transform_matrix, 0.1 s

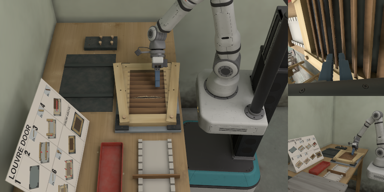R 369 88 53, -4 71 -71, 4 -71 -71, 10. Base. Camera 374 1135 1175, 3 -66 -75, -100 -5 0
matrix: 0.998 0.041 -0.040 0.369 0.057 -0.706 0.706 0.088 0.001 -0.707 -0.707 0.053; gripper: 0.010
base: 0.000 0.000 0.000

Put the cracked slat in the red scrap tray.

matrix: 0.998 0.041 -0.038 0.369 0.056 -0.706 0.706 0.091 0.002 -0.707 -0.707 0.051
